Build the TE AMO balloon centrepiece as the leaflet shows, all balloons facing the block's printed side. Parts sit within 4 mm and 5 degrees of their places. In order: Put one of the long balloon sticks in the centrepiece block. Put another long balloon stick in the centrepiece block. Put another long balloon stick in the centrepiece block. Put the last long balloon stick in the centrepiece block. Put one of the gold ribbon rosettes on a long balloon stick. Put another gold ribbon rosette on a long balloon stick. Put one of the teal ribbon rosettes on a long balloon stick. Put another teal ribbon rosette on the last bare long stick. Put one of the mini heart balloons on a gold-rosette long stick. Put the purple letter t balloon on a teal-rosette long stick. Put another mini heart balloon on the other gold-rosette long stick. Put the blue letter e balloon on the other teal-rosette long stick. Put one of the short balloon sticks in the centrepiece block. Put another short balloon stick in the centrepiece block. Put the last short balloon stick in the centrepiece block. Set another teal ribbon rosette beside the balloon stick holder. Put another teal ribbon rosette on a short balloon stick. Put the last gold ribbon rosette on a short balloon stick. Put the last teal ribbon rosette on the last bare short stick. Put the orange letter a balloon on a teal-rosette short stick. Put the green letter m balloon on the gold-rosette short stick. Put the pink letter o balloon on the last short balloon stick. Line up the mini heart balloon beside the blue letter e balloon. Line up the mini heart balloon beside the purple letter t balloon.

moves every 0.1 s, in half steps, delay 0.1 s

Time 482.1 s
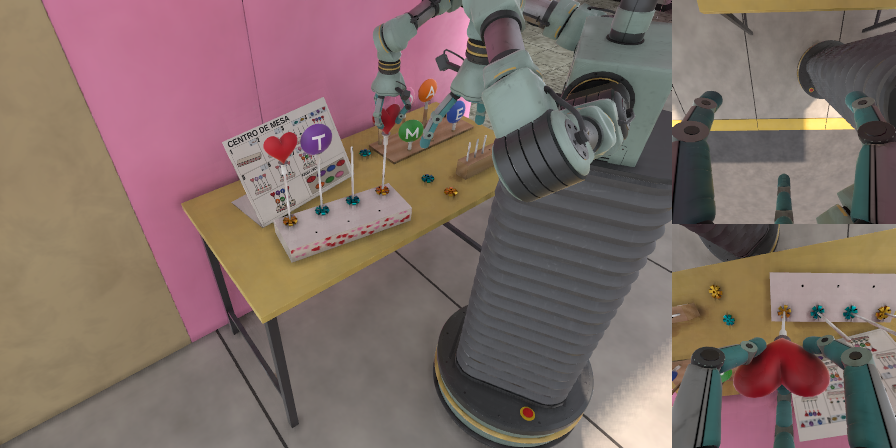C542 R533666548499600501400499509050t500469646i529516646m471517647e593587581 L558613430500600499546501589142t500582647i571459647m429459647e561581367

R512502497502504504500
hold
hold
hold
hold
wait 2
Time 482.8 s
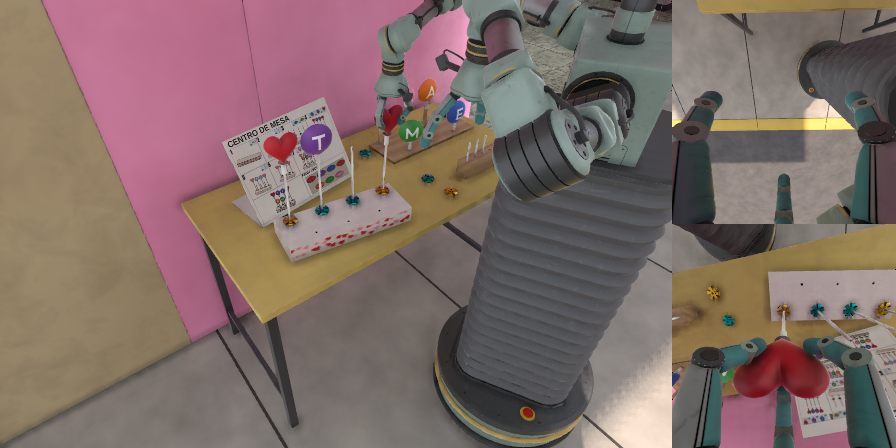C542 R534666548497600503401497512050t500469646i528517646m470517646e593585582 L558613430500600499546501589142t500582647i571459647m429459647e561581367

hold
R500500502500500498500t500502500i498499499m505497499
R498502502500500496500t500501500m504498499
R496502504500500494500i499499500
R494500506500498494500m504498500
R494500506500498494500i499500500m503498500
R492500507498498494500
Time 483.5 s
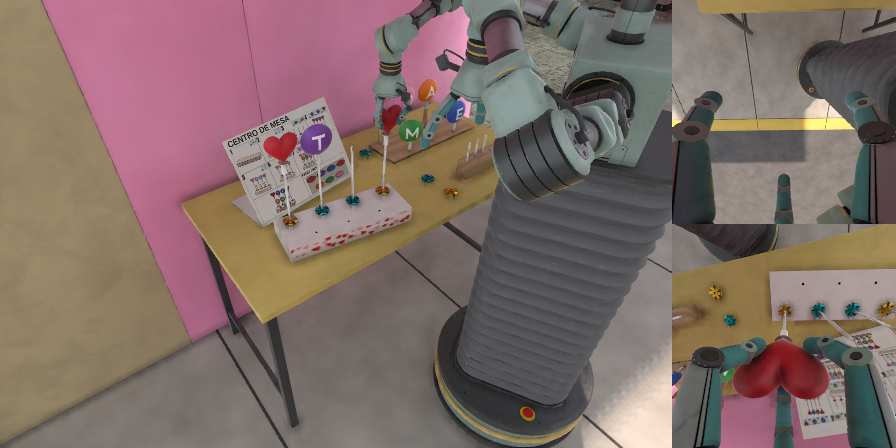C542 R533666548499600503401499512050t500468646i529517646m470517646e592586580 L558613430500600499546501589142t500582647i571459647m429459647e561581367

R492502505498498494500t500501500
R494502504i499500500
R496502502500500496500
R500498502500500498500
R502498502
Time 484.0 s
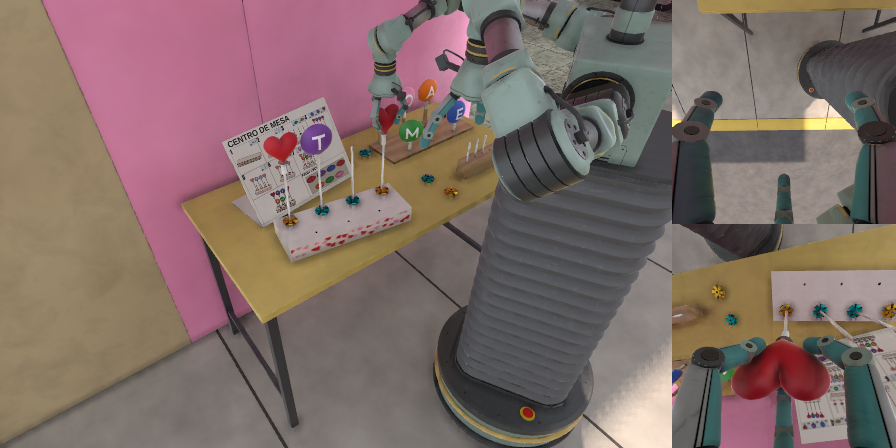C542 R532667549503600502401503511050t500468647i528517646m470517647e591588579 L558613430500600499546501589142t500582647i571459647m429459647e561581367

Rt500501500m502499500
Ri499500500m501500500
Rt500499500i501500500m499500500
Rm499500500
hold
Rt500499500i501501500m499501500
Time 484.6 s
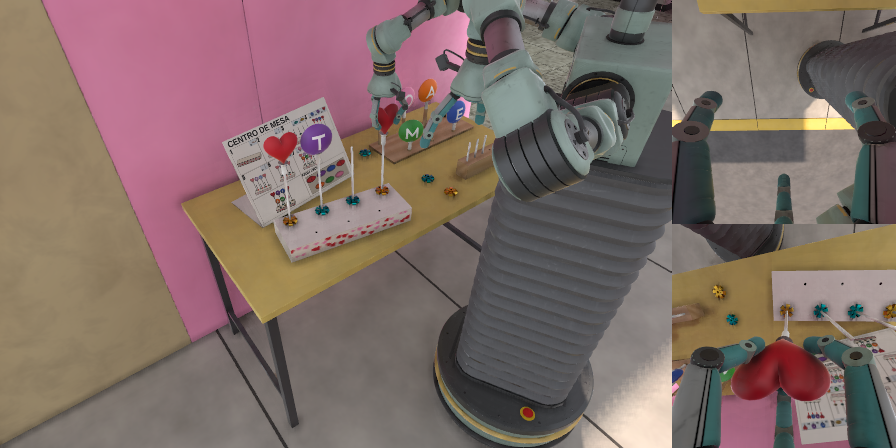C542 R531667549504600502401504511052t500467647i529517646m470518647e590588578 L558613430500600499546501589142t500582647i571459647m429459647e561581367

Rt500497500i502502500m498501500
Rt500497500
Rm499500500
Ri501500500
hold
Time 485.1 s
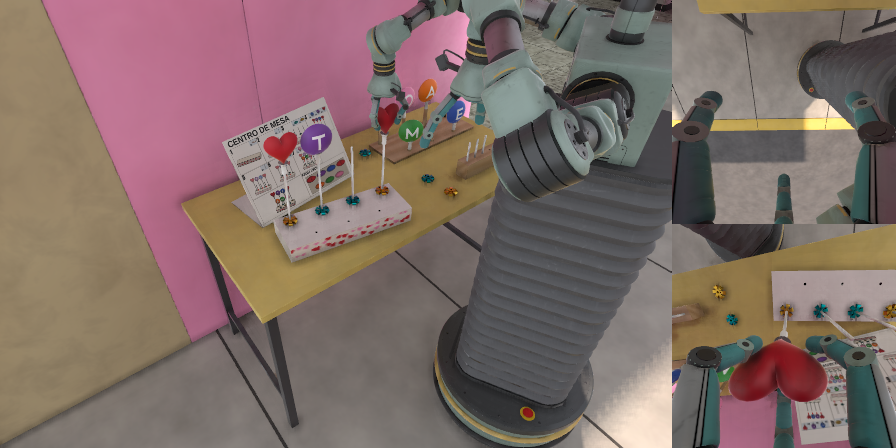C542 R531667549504600502401504511057t500464647i531519647m468518647e590588578 L558613430500600499546501589142t500582647i571459647m429459647e561581367

hold
hold
hold
Rt500492500i507504500m494504500
hold
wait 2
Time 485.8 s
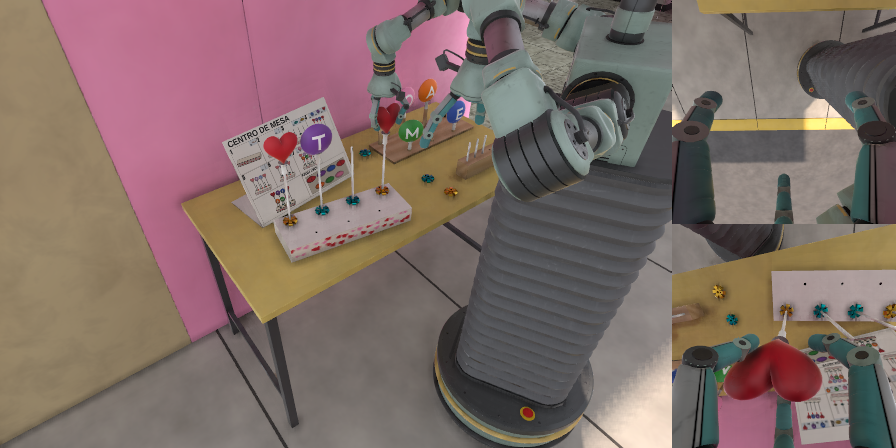C542 R531667549504600502401504511067t500458647i536521647m464521647e590588578 L558613430500600499546501589142t500582647i571459647m429459647e561581367

hold
hold
R502488500
R502470500
R502448500
R502428500
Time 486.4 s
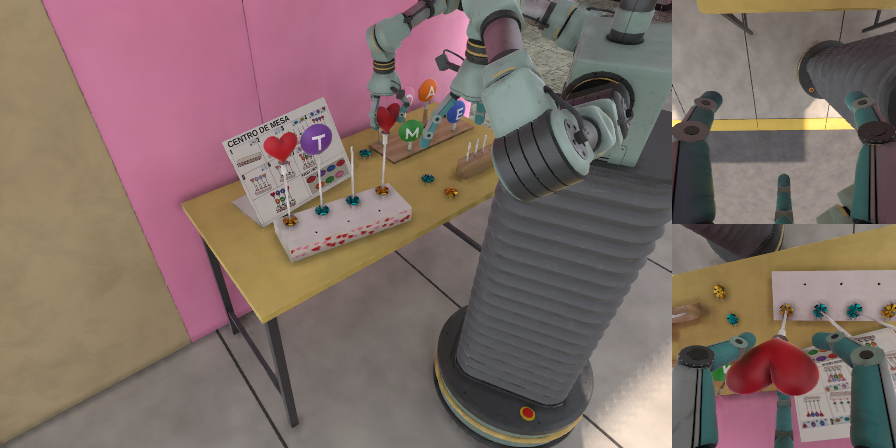C542 R531665549504600502401504511072t500456647i538522646m462522647e590587578 L558613430500600499546501589142t500582647i571459647m429459647e561581367

R502420502
R502420502
R502438502
R502460502
hold
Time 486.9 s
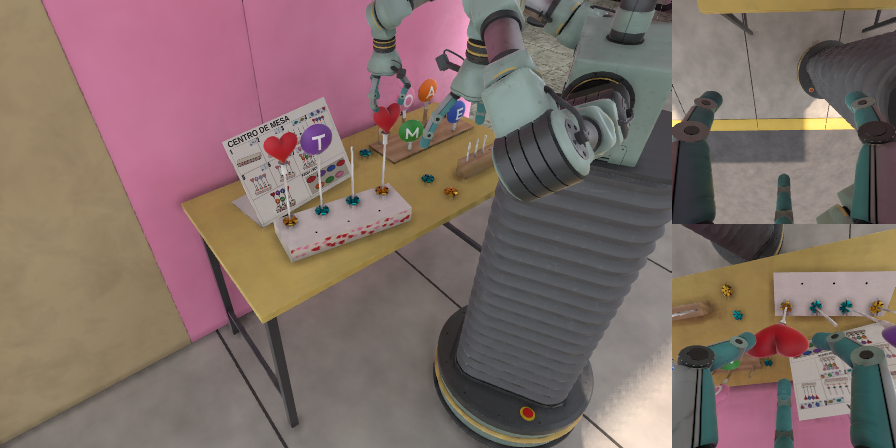C542 R531651549504600502401503511072t500456647i538522646m462522647e592579577 L558613430500600499546501589142t500582647i571459647m429459647e561581367

hold
hold
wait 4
R510512503496496504500t500498500i502501500m498501500
R518526507495494508500t500496500i504502500m496502500
R523540511493492510500
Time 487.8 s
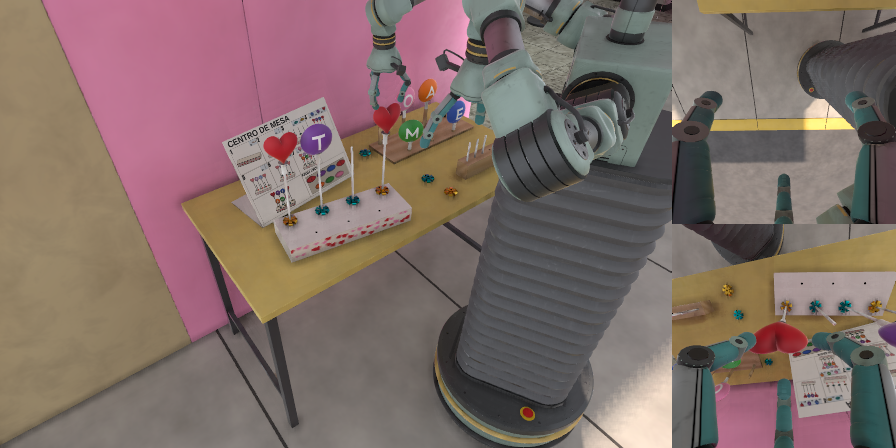C542 R531650549503600502401503510073t500456647i538522646m462522647e593578577 L558613430500600499546501589142t500582647i571459647m429459647e561581367

R523544511493492510500i502501500
R518548507493494509500
R512548501
R508546499
R504544498
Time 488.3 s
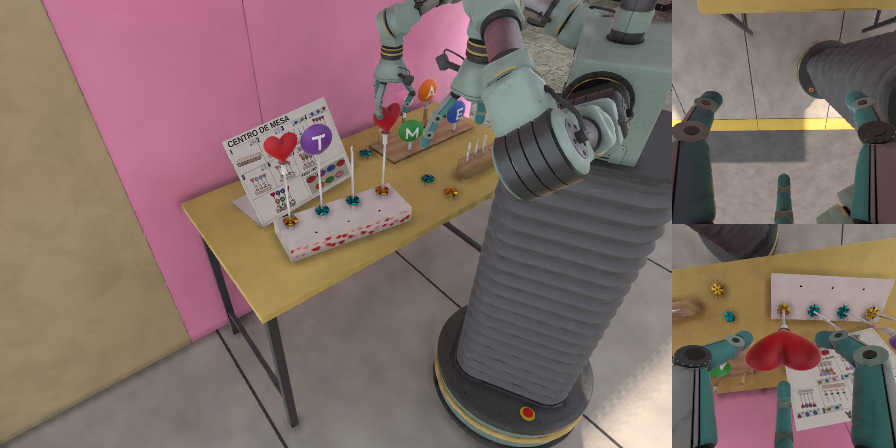C542 R534659551497600497400497506080t500452647i541524646m459524647e596584585 L558613431500600499546501589142t500582647i571459647m429459647e561581367

R502530500
hold
hold
Rt500504500i496498500m504498500
Rt500505500i496497500
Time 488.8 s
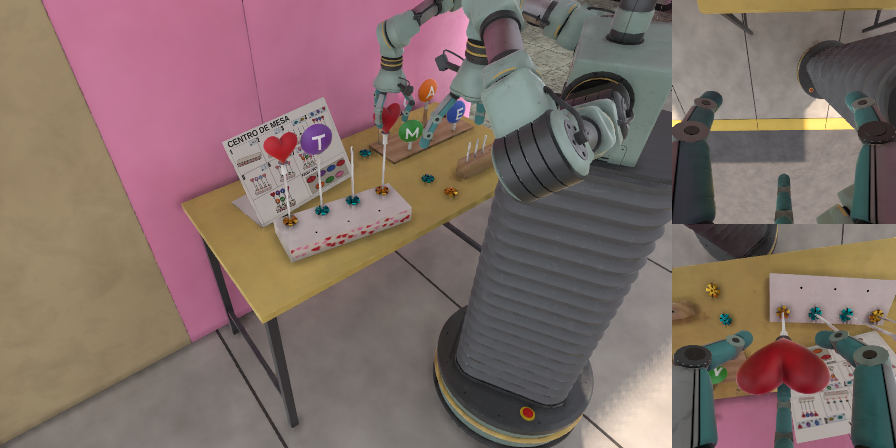C542 R534665550497600497400497505080t500452647i541524646m459524647e596588586 L558613430500600499546501589142t500582647i571459647m429459647e561581367

R504498502t500505500i496497500m504497500
Rt500505500i496497500m504497500
Rt500505500i496498500m505497500
Rt500505500i496498500m505498500
Rt500505500i496498500m505498500
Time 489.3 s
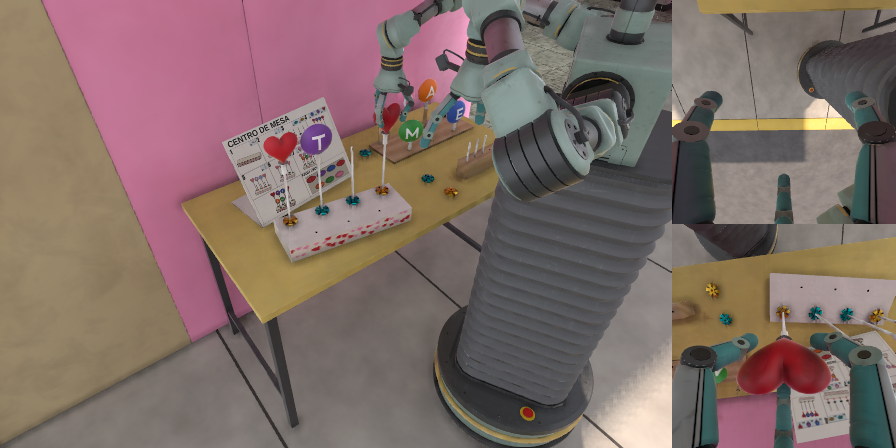C542 R534665550497600497400497505065t500460647i535520647m465520647e596588586 L558613430500600499546501589142t500582647i571459647m429459647e561581367

Rt500505500i496498500m505497500
Rt500505500i496498500m505497500
Rt500506500i496498500m505497500
Rt500505500i496498500m505497500
Rt500501500i499499500m502499500
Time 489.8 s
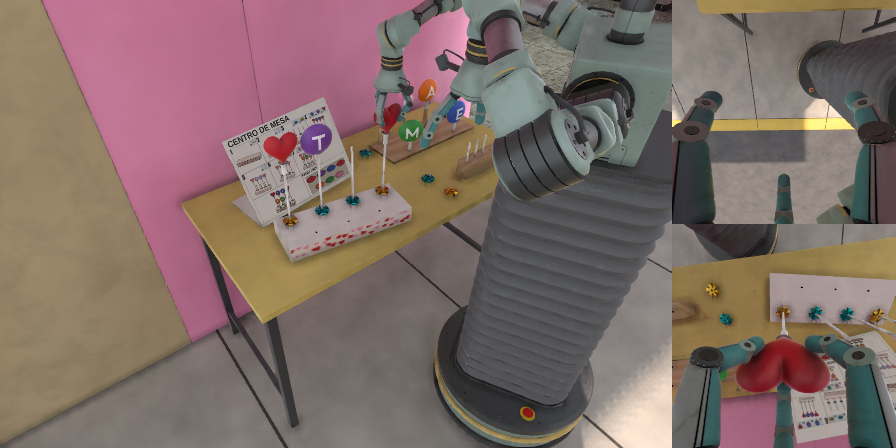C542 R534665550497600497400497505053t500467647i531518647m471517647e596588586 L558613430500600499546501589142t500582647i571459647m429459647e561581367

Rt500503499i495497499m505496498
hold
Ri495498499m505497498
Ri496499499
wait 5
R506498498502502500500
R507500491504504500500
R509502487506504498500
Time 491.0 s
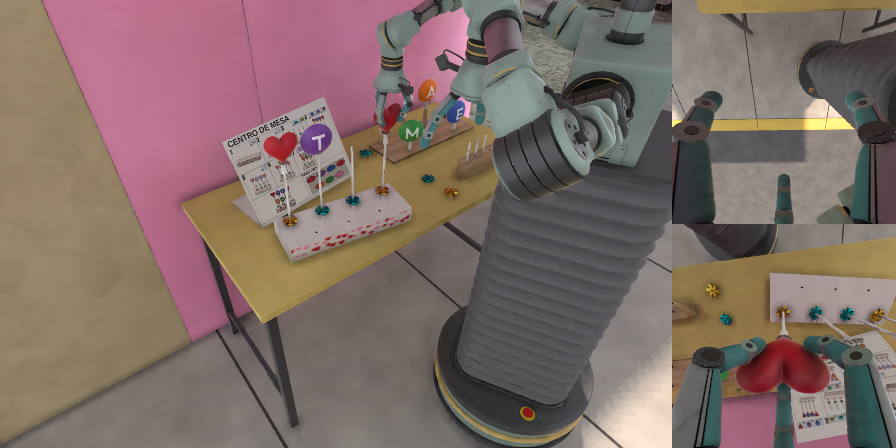C542 R534665550497600497400497506050t500468647i530517647m471517647e595588586 L558613430500600499546501589142t500582647i571459647m429459647e561581367

R509502487506504498500
R507502491506504498500
hold
hold
hold
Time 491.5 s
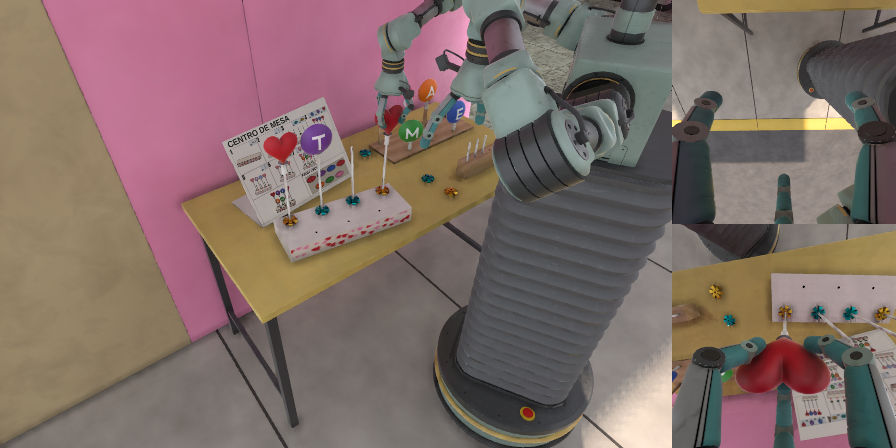C542 R535666548498600501400498508050t500468647i530517647m471517647e594586583 L558613430500600499546501589142t500582647i571459647m429459647e561581367

hold
hold
R504500500
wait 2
R500500502498500498500
R498500502498500496500
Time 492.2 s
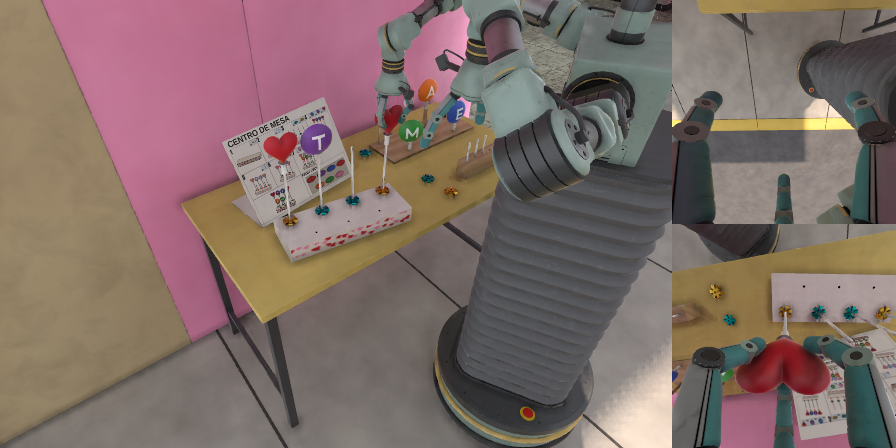C542 R535666548498600501400498509050t500468647i529517647m471517647e594586583 L558613430500600499546501589142t500582647i571459647m429459647e561581367

R494500502500500494500
R494500502500498494500
R494502502500498494500
R492502505500500494500
R492502505500500494500
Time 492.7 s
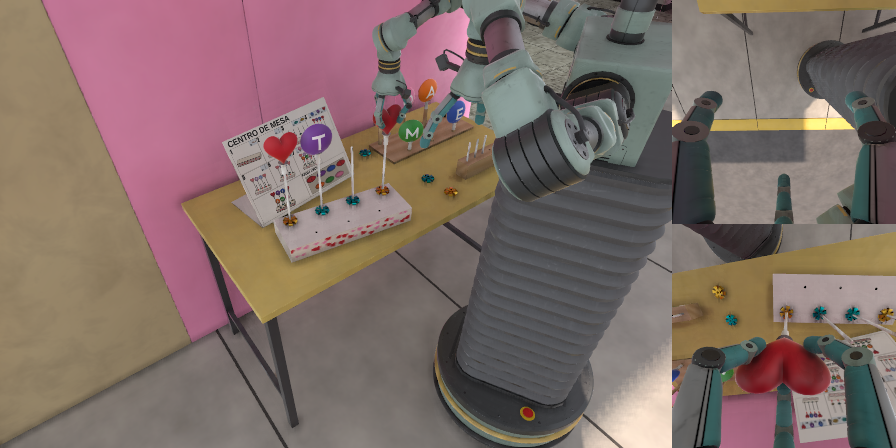C542 R534666549502600501400502508050t500468647i529517646m471517647e592587581 L558613430500600499546501589142t500582647i571459647m429459647e561581367

R494500506500500494500
R496500504
hold
hold
Ri496500499m504496499
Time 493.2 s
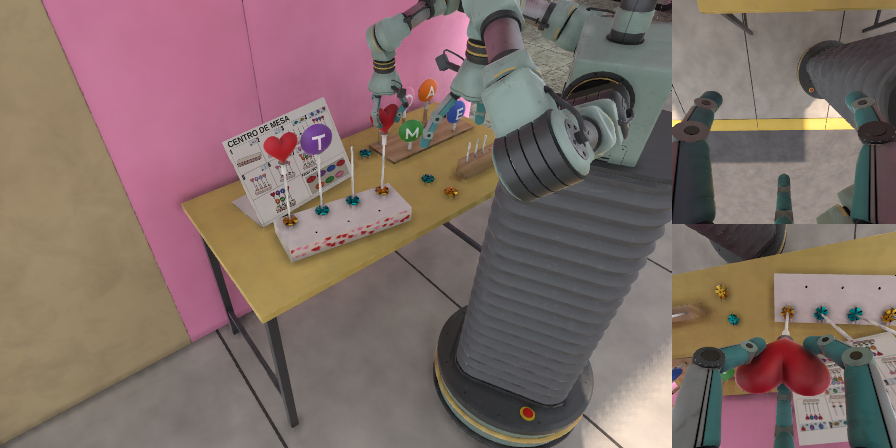C542 R532666549505600501400505508050t500468647i529517646m471517647e591589579 L558613430500600499546501589142t500582647i571459647m429459647e561581367

hold
hold
Rt500502499i498501500m504498499
Ri499501500
Rt500501499i500501500m503498499
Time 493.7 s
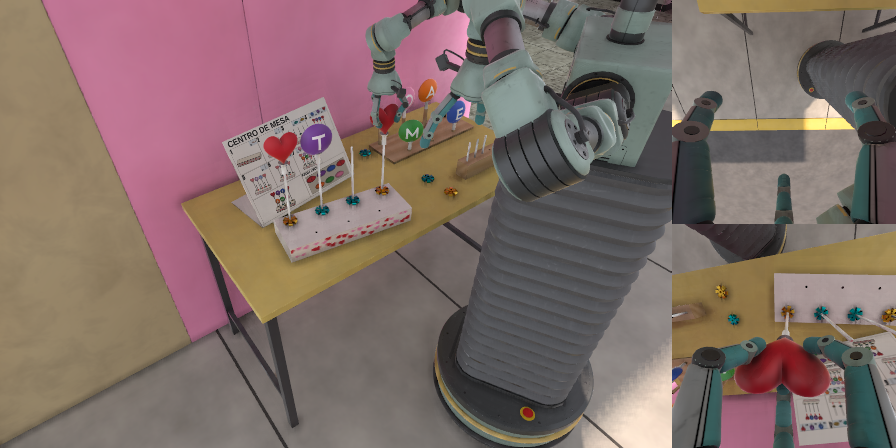C542 R532666549505600501400505508050t500468647i529517646m470517647e591589579 L558613430500600499546501589142t500582647i571459647m429459647e561581367

Rt500501500
Rm503498500
Rt500501500
hold
R502500502m502499500
Rt500501500i499500500m501500500
Rt500499500i501500500m499500500
hold
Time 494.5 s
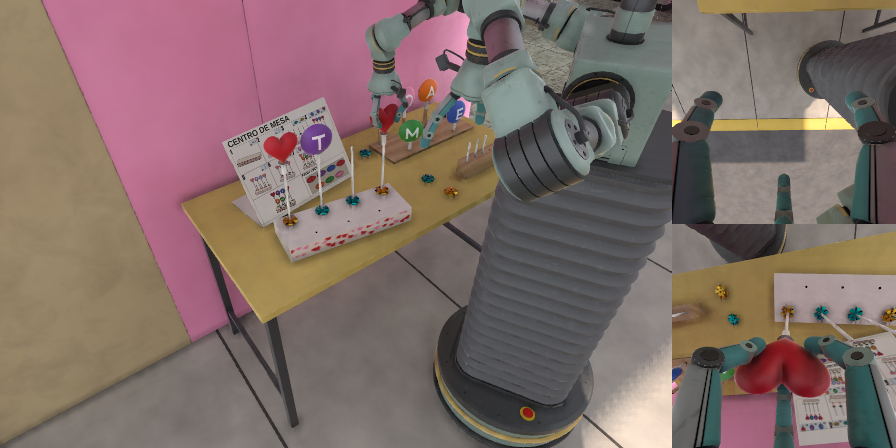C542 R532666549505600501400505508051t500468647i529518646m470517647e591589579 L558613430500600499546501589142t500582647i571459647m429459647e561581367

hold
R504498500t500498500i502501500m499501500
Rt500496500i503502500m497502500
Rt500489500i508505500m492505499
Ri507504500
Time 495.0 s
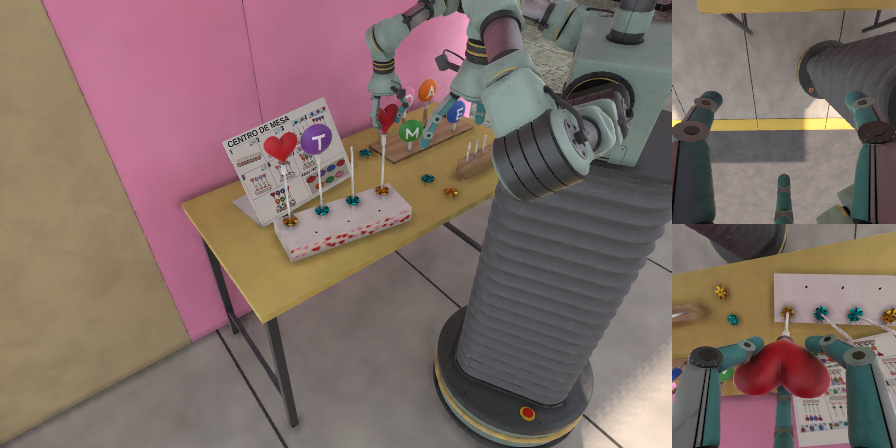C542 R532666549505600500400505508058t500464647i532519646m467519647e590589579 L558613430500600499546501589142t500582647i571459647m429459647e561581367

hold
Rm498501500
hold
hold
hold
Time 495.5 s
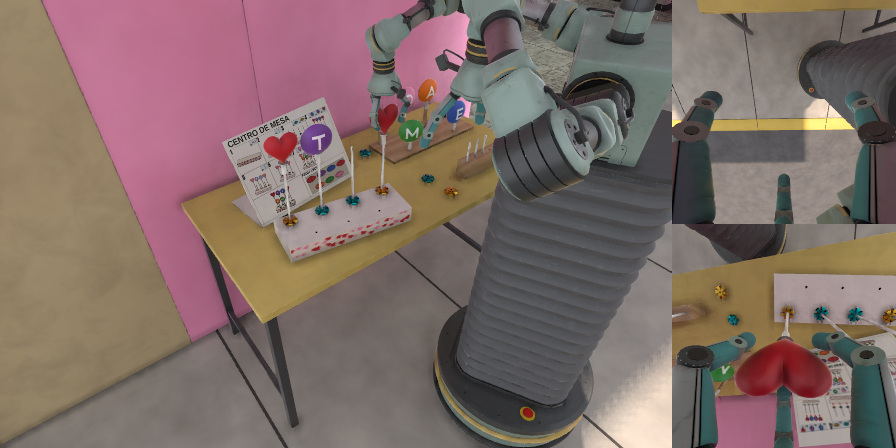C542 R532666549505600500400505508073t500456647i538522646m461522646e590589579 L558613430500600499546501589142t500582647i571459647m429459647e561581367

hold
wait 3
R504478502
R504456502
R502430502
R504414504e507450486
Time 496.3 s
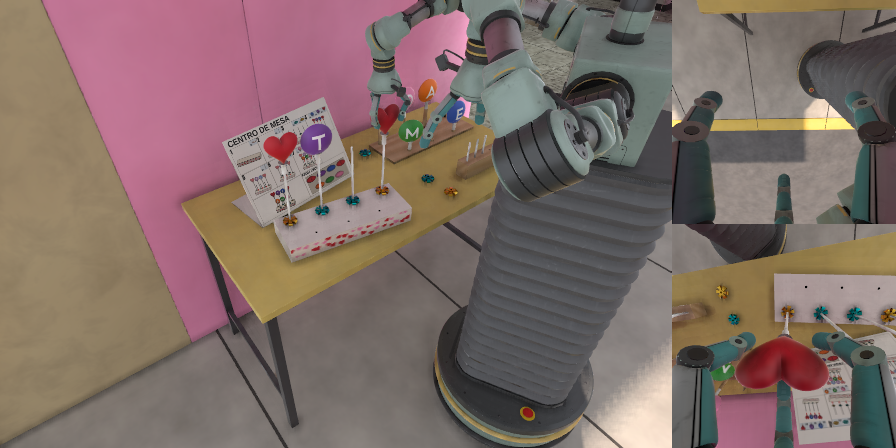C542 R532664549505600500400505508073t500456647i538522646m461522646e591587579 L558613430500600499546501589142t500582647i571459647m429459647e561581367

R511406513500498500500
R520408527
R540426556500496502500
R559454582500494502500t500499500i501501500m499501500
R577488603500494502500
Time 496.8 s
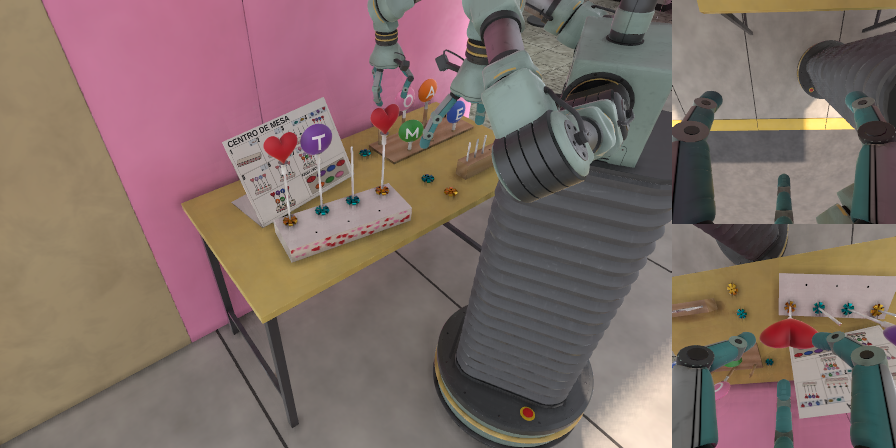C542 R535646554505600501400504507073t500455647i538522646m461522646e599575584 L558613430500600499546501589142t500582647i571459647m429459647e561581367

R583514609498494502500i502501500
R585532607498494500500t500499500
R583542605t500499500
R581548603500496500500t500499500
R579552601500496502500t500499500m499501500
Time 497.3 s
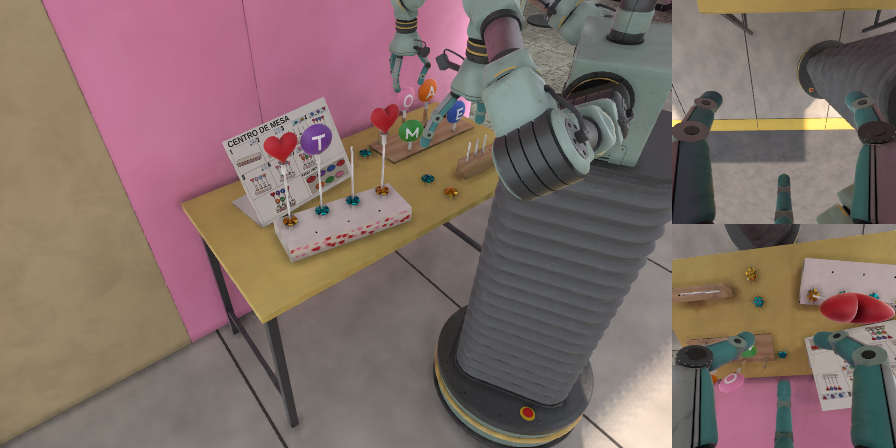C542 R550649574503600500400503503076t500454647i540523646m460523646e613578599 L558613431500600499546501589142t500582647i571459647m429459647e561581367

R579556601500496502500t500499500i501500500
R581558601t500499500i501501500
R583558601500496500500t500499500m499500500
R583558601500496500500t500499500i501501500m499500500
R579558601t500499500
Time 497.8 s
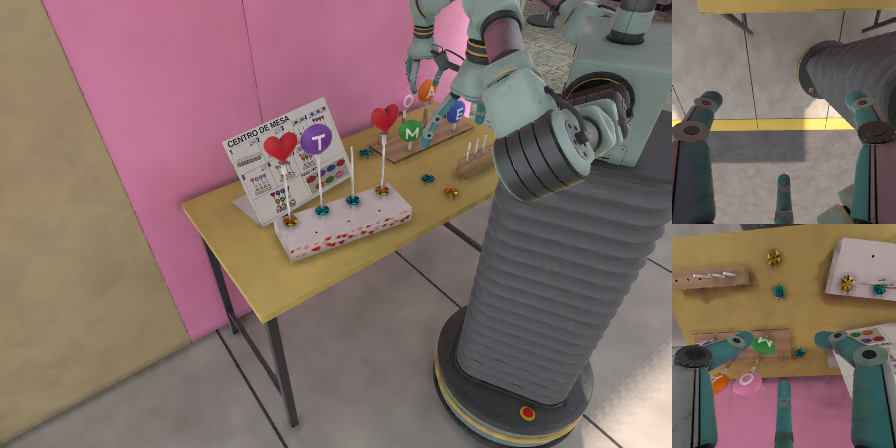C542 R565661594502600500400502500078t500453647i540524646m460524646e631588613 L558613430500600499546501589142t500582647i571459647m429459647e561581366

R577560601500496502500t500499500i501500500m499501500
R577562601m499501500
R577562601502496502500t500499500i501501500e576544523
R577560599m499501500
R573560597t500499500i501501500
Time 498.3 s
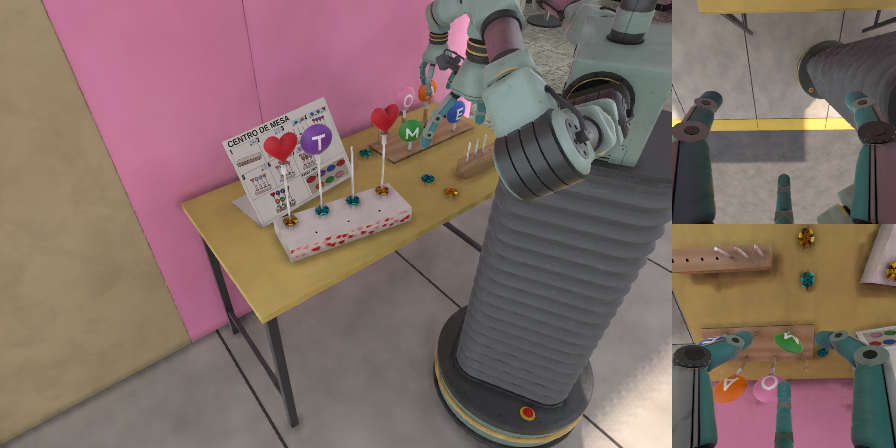C542 R581673615502600500400502497080t500452647i541524646m459524646e649598620 L558613431500600499546501589142t500582647i571459647m429459647e561581367

R573560597500496500500
R573560597m499500500
R574560597500496502500
R574560597
R576560597
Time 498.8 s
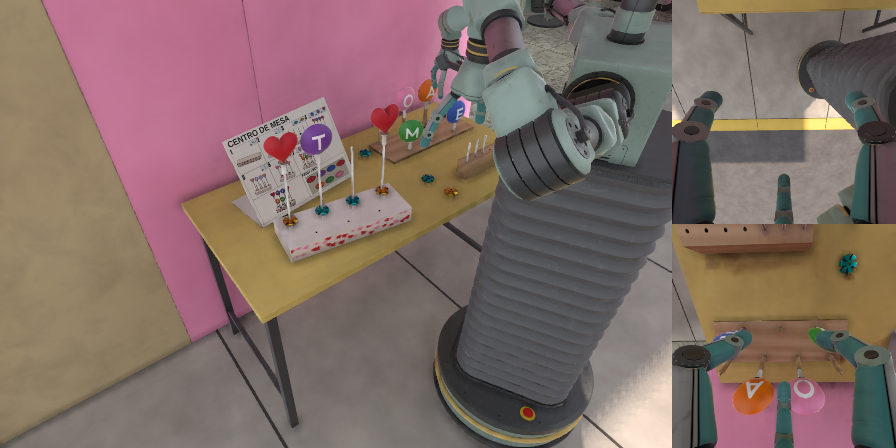C542 R596686635501600499400501495081t500451647i542525646m458524646e661607622 L558613431500600499546501589142t500582647i571459647m429459647e561581367

R574560595502498502500
R572560595502496502500
R568558594
R559550582e486528501
R546540567500498500500
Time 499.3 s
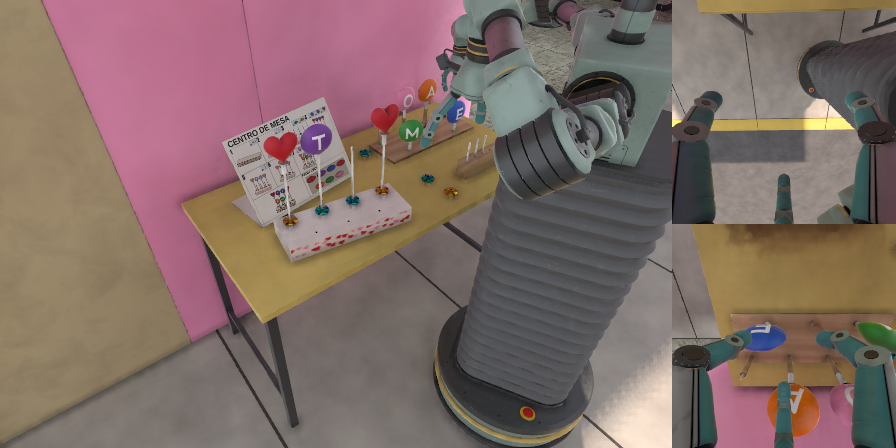C542 R611699655500600500400500493082t500451647i542525646m458524646e667614622 L558613431500600499546501589142t500582647i571459647m429459647e561581367

R531526542
hold
hold
hold
R502496498
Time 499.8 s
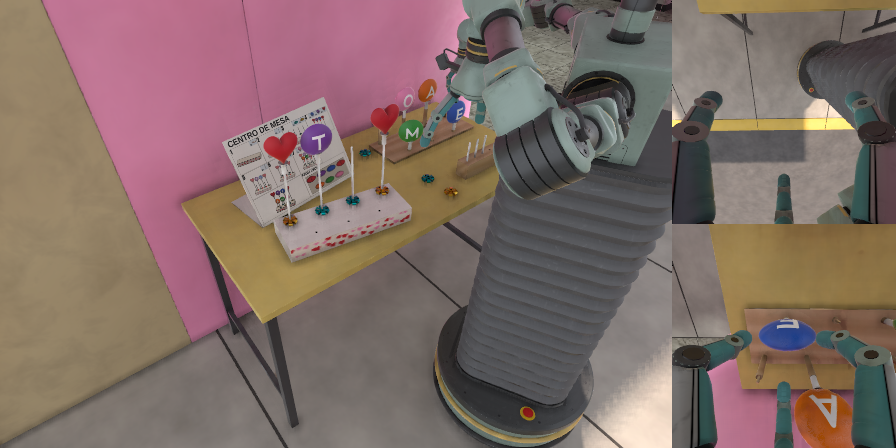C542 R617705664500600499400500492082t500451647i542525646m458524646e665617622 L558613431500600499546501589142t500582647i571459647m429459647e561581367

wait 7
R500496494
hold
hold
hold
R499514492
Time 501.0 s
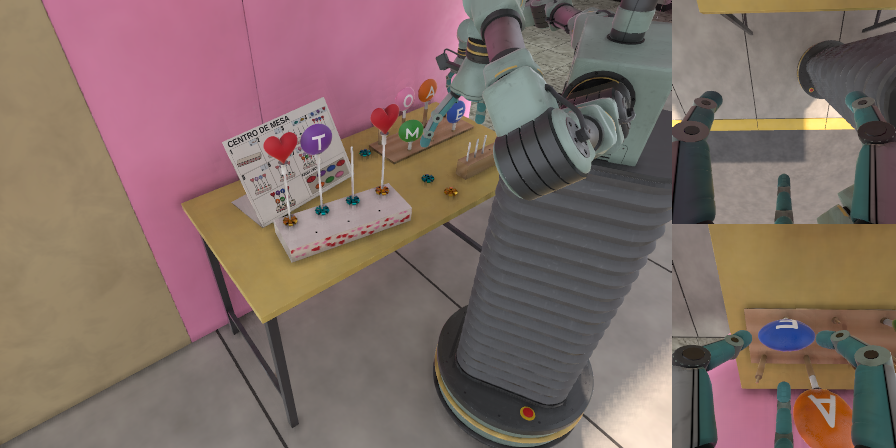C542 R617705664500600500400500492082t500451647i542525646m458524646e665617622 L558613431500600499546501589142t500582647i571459647m429459647e561581367

R499530486
R499546484
R499550486
R501552490
R502552494
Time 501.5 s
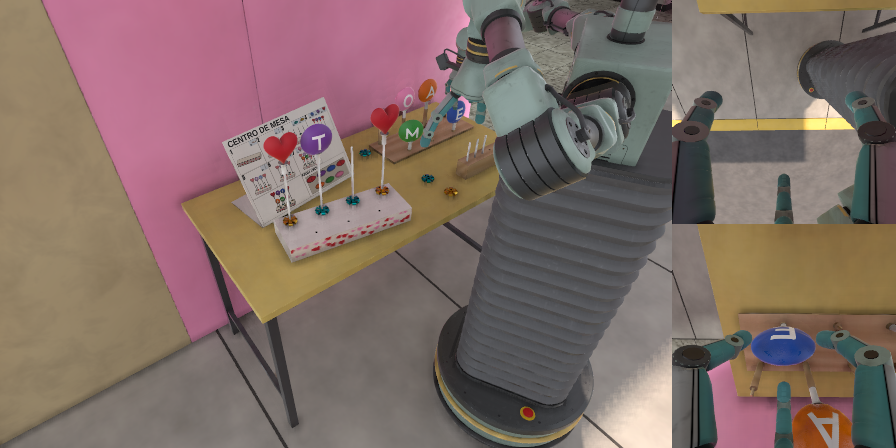C542 R616713662500600499400500492082t500451647i542525646m458524646e664620622 L558613431500600499546501589142t500582647i571459647m429459647e561581367

R504548496
R504544498
R504530498
hold
R500502498502502502500
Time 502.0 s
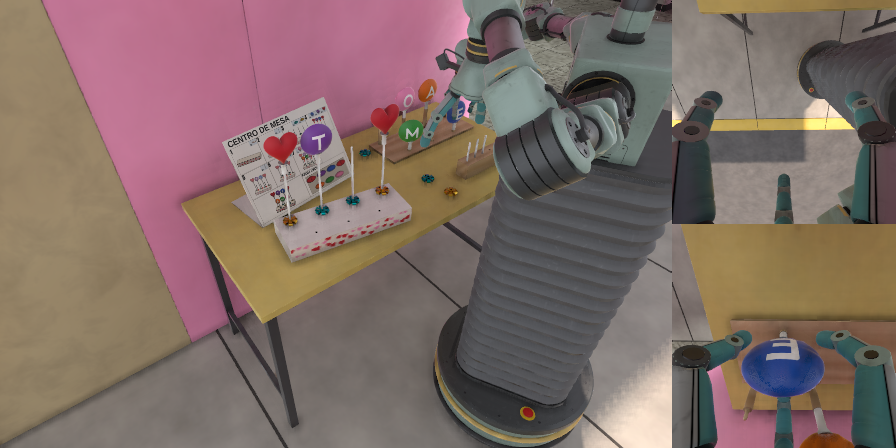C542 R616722661500600499400500492082t500451647i542525646m458524646e661626621 L558613431500600499546501589142t500582647i571459647m429459647e561581367

R502498498t500504500i496497500m504498500
Rt500505500
R502496498500500500500t500505500i496497500m504498500
Rt500505500i496498500m504498500
Rt500505500i496498500m504498500
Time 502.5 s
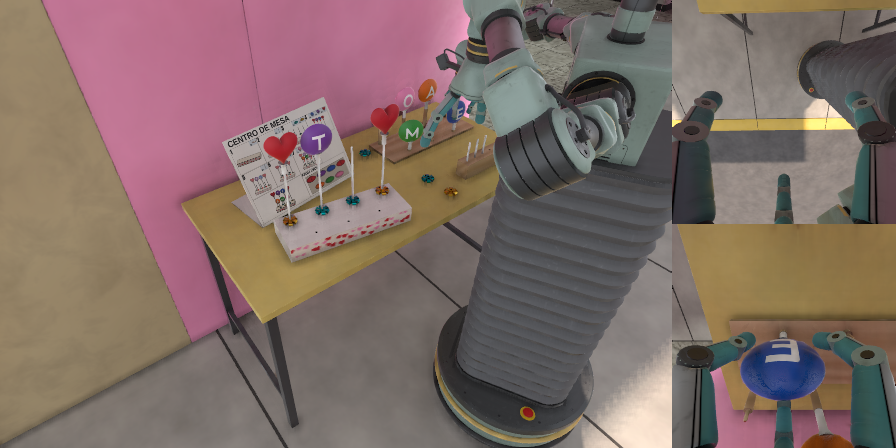C542 R616722661500600500400500493073t500456647i538522646m461522646e661626621 L558613431500600499546501589142t500582647i571459647m429459647e561581367

Rt500505500i496498500m504498500
Rt500505500i496498500m504497500
Rt500505500i496498500m504497500
Rt500505500i496498500m504497500
Rt500505500i496498500m504498500
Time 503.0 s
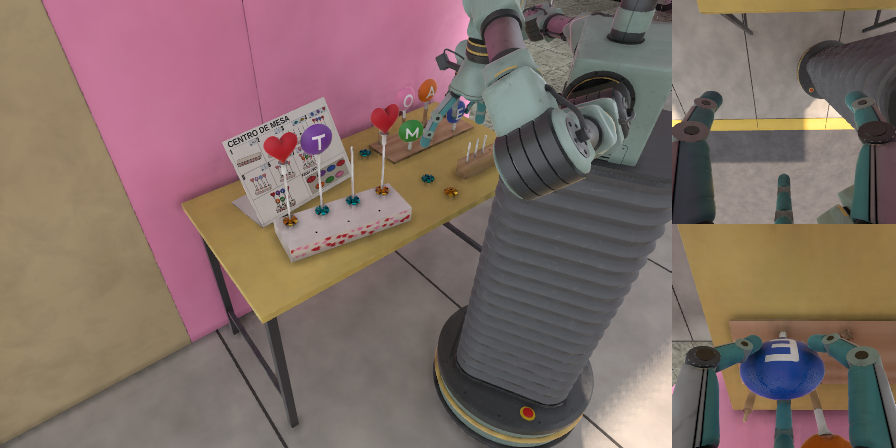C542 R616722661500600500400500493059t500464647i533519646m467519647e661626620 L558613431500600499546501589142t500582647i571459647m429459647e561581367

Rt500505500i496498500m504498500
Rt500505500i496497500m504498500
Rt500505500m501500500
Rt500502499m503498499
Rt500502499i497499499m505497498
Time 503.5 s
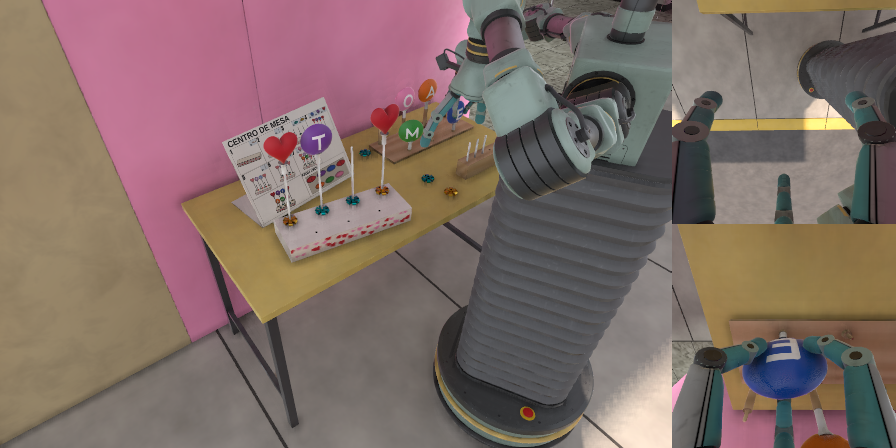C542 R616722661500600500400500493050t500470647i529516647m469518647e661626620 L558613431500600499546501589142t500582647i571459647m429459647e561581367

Rt500503499i495499499m508495498
Rm507495499
Rm505496499
hold
R502490498i496500499
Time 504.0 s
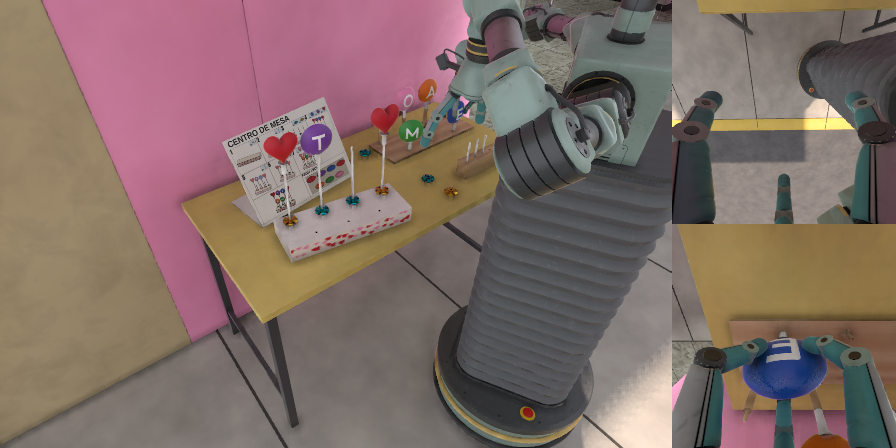C542 R616722661500600500400500493049t500470647i528516646m470517647e661626620 L558613431500600499546501589142t500582647i571459647m429459647e561581367

R502478498
R502464498
R502456498
R500448498
R500438498
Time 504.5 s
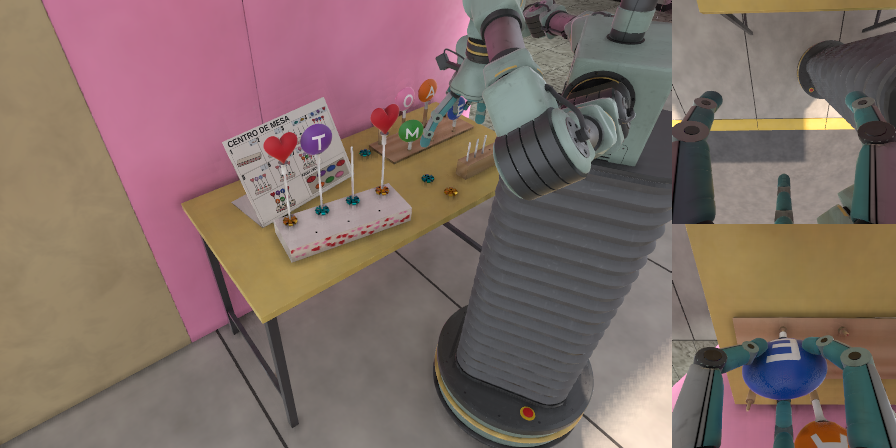C542 R616716661500600500400500493049t500470647i528516646m470517647e663622621 L558613431500600499546501589142t500582647i571459647m429459647e561581367

R500432498e514464505
R502432498
R504446496
R504466496
hold
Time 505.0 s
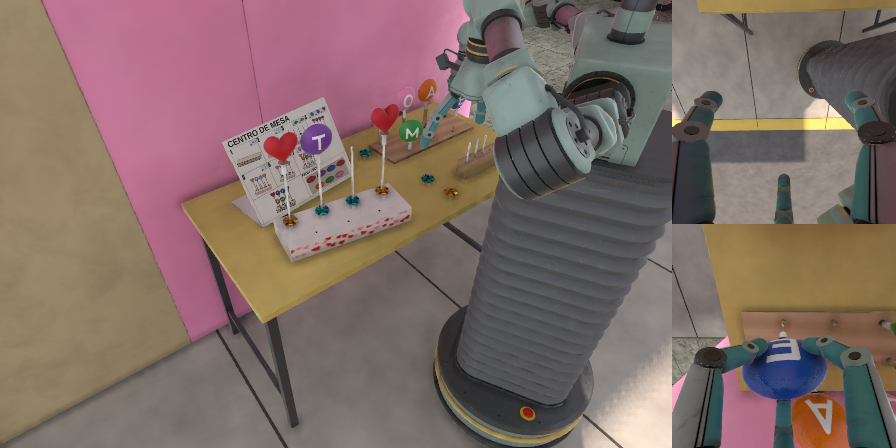C542 R616705661500600500400500493049t500470647i528516646m470517647e667617622 L558613431500600499546501589142t500582647i571459647m429459647e561581367

hold
R500496498
hold
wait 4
R487488485
R472476468
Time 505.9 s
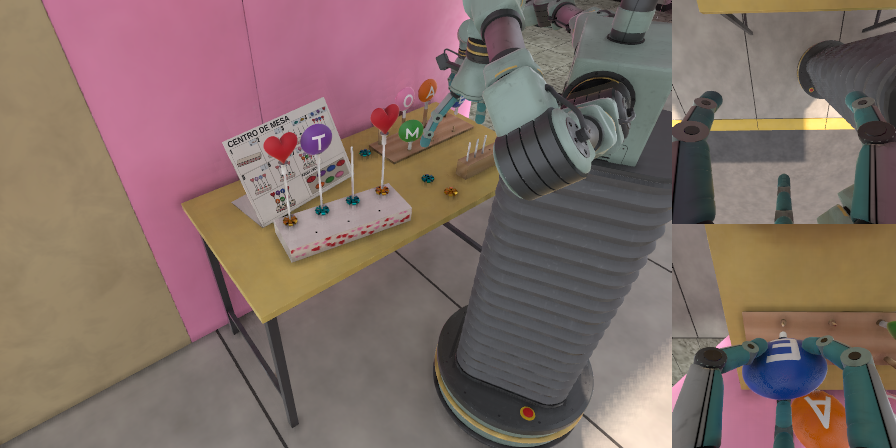C542 R616704661500600500400500493049t500470647i528516646m469517647e668616622 L558613431500600499546501589142t500582647i571459647m429459647e561581367

R452462447
R441452430
R433446420500498500500
R428446416
R428446416e462472500
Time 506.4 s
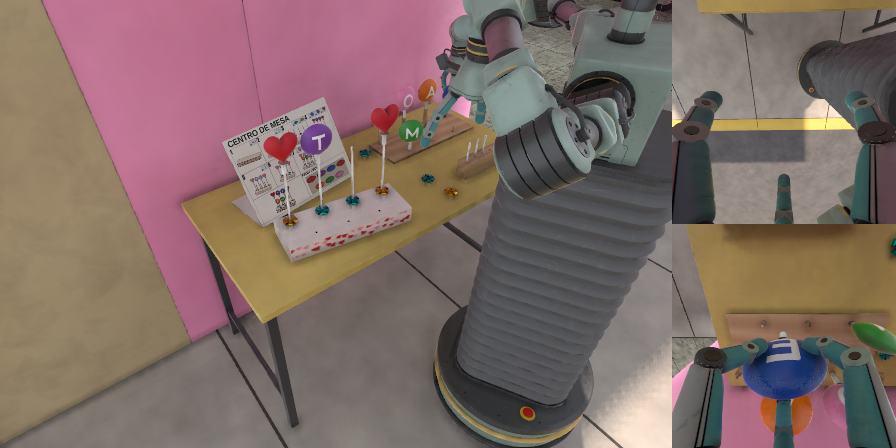C542 R605697650500600500400500493049t500470647i528516646m469517647e666613622 L558613431500600499546501589142t500582647i571459647m429459647e561581367

R431446420498500500500e456470497
R441452430e458472497
R452460443
R472476464
R487486481
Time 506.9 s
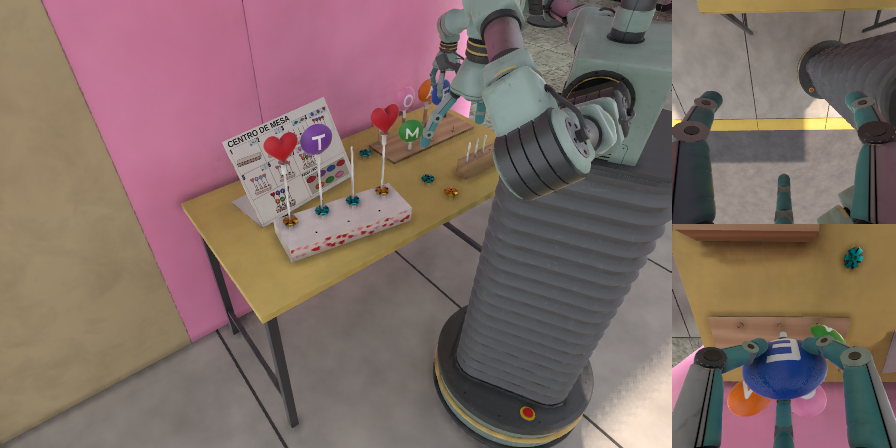C542 R592687635500600499400500492049t500470647i528516646m469517647e658607622 L558613431500600499546501589142t500582647i571459647m429459647e561581366

R497494492
hold
hold
hold
B500502499
B501508496
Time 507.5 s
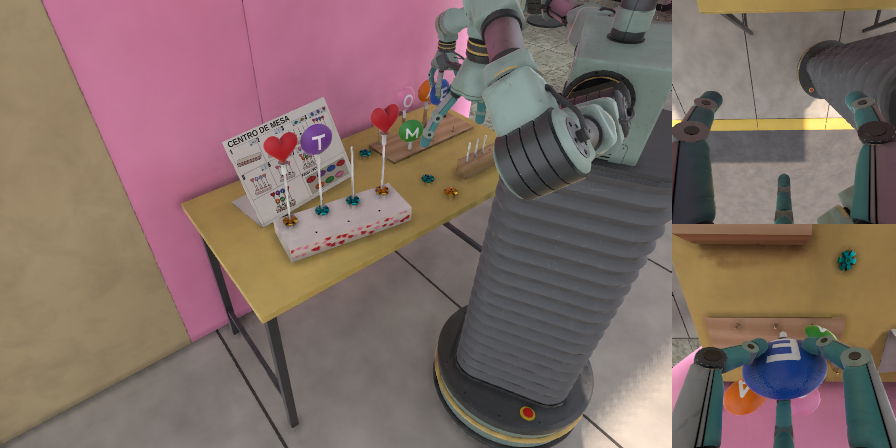C542 R591687634500600499400500492049t500470647i528516646m469517647e658607622 L558613431500600499546501589142t500582647i571459647m429459647e561581366

B503518493
B505528489
L493502486502500500500 B506537486
B507544482
B509551480
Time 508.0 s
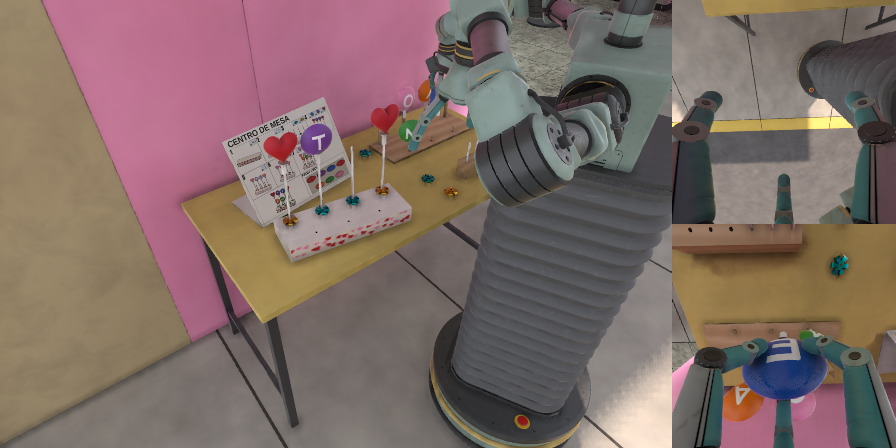C542 R590687627500600499400500496049t500470647i528516646m469517647e655606612 L550612426499600499548501587142t500582647i571459647m429459647e551582360

L502498496 B510556478
B510560476
B511562474
B512564474
B511564474
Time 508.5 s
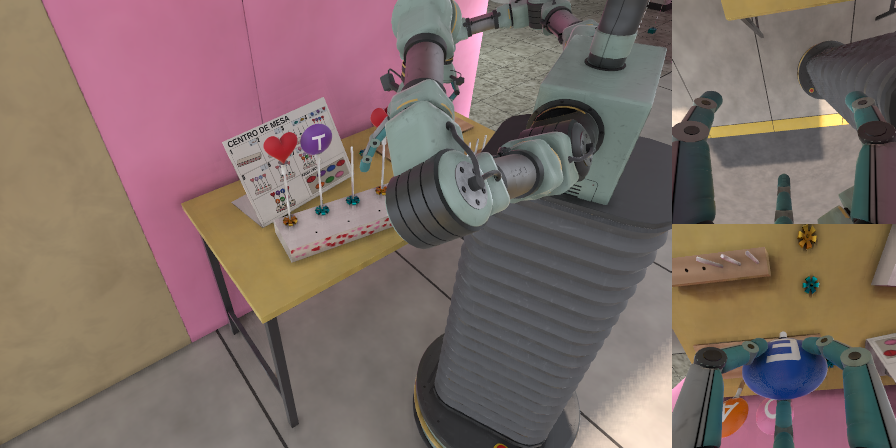C542 R583687607500600499400500504049t500470647i528516646m469517647e648607587 L527613409499600499556501583142t500582647i571459647m429459647e522581345

B511562475
B510558477
B509553479
B508547481
R506500504500500502500 B507540483
